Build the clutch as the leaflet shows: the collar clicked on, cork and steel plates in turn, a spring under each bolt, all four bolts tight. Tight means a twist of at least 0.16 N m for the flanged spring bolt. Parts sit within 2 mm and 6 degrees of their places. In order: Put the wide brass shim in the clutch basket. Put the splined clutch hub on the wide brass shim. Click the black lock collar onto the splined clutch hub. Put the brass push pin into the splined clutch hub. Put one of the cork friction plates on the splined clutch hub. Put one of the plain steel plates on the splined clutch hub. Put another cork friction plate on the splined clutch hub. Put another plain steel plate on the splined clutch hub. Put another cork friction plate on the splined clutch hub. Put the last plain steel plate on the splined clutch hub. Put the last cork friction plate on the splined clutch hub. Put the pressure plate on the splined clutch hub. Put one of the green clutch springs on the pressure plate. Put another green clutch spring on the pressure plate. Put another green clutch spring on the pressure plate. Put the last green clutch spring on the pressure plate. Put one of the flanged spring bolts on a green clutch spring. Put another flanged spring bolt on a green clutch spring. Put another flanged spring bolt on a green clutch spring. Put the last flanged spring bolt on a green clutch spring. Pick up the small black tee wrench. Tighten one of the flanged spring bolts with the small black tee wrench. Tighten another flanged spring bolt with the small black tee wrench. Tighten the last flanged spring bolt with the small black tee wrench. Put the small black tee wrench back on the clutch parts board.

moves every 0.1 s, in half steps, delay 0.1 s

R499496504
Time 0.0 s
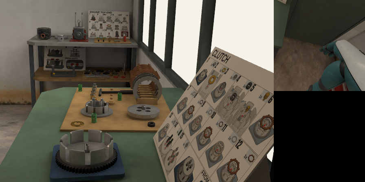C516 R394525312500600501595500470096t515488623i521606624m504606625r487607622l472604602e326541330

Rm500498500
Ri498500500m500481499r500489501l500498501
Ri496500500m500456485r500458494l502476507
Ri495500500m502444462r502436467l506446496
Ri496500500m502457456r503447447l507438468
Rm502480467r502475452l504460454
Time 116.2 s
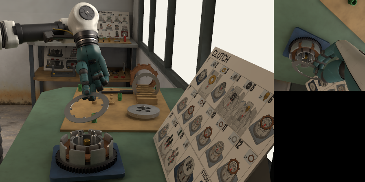C516 R468556437519534408509593536000t515540624i523552625m507552625r490543556l478542551e385519450

R488524473487472523500
R493528487492482514500
R495528493495490506500
R498518499498496503500
hold
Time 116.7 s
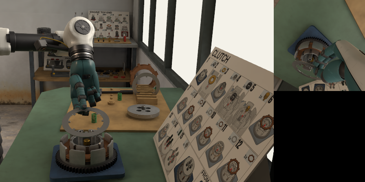C516 R466563432529530409492595530000t515540624i523552625m507552625r490543556l478542551e382522450

hold
hold
R502508501502500504500
R503522500505498509500
R503522500505498509500
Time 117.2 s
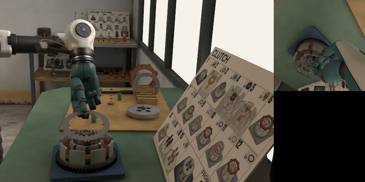C516 R467566432529533410489594531000t515540624i523552625m507552625r490543556l478542551e383523452

R503516500
R500510500
R499510502
hold
R498500503
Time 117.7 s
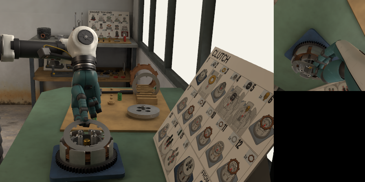C516 R467570432528535411487594532000t515540624i523552625m507552625r490543556l478542551e383525455

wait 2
Ri499493497m498491495
Rt500508497i500497499m499495498
Rt501500500i499500500m501500500
Rt500498500i500502500m501502500
Rt500496500i500504500m500504500
R498496503506500502500i500504500m500504500
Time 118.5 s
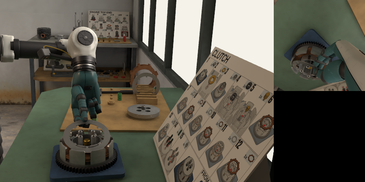C516 R467570432528535411487594532000t515538624i523554625m508553626r490543556l478542551e383525455

R499494504519502505500m500503500
R498492506534502509500
R498492506544502512500
R496496505552502515500t500501500
R498498503556502516500
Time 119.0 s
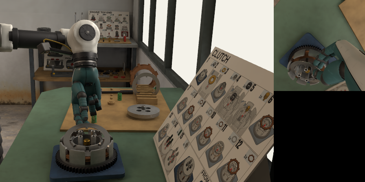C516 R467570433524557422482582554007t515536624i523558625m508557626r490543556l478542551e386512444

R499498502556502516500
R500502497554500515500t500499500m500502500r500498504l500499503
R500504497550500514500i501501500m499502500
R501504496541500512500r500498507l501498506
R499492502528500510500r500499505l500499504
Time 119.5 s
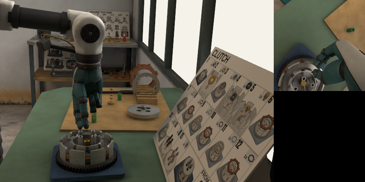C516 R467573434514589456473546585008t515536624i523558625m507559626r490541559l478541553e393504444

R498468503r500500504l500500502
R496448502r500500502l500500502
R494442501500500500500r500500502
R494454501r500500502
R496474502l500500502
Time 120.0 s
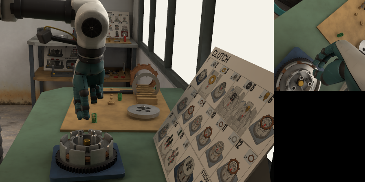C516 R467564434511593464472538588008t515535624i524559625m507559626r490541565l478540558e394496440

Rr500500501
hold
hold
hold
hold
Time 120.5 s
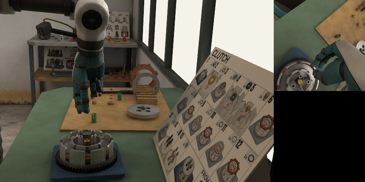C516 R467563434511593464472537588008t515535624i524559625m507559626r490541566l478540560e394495440

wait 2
B502503505
R496496502 B507510519
B512520536
R498494512 B515526546
B515524544
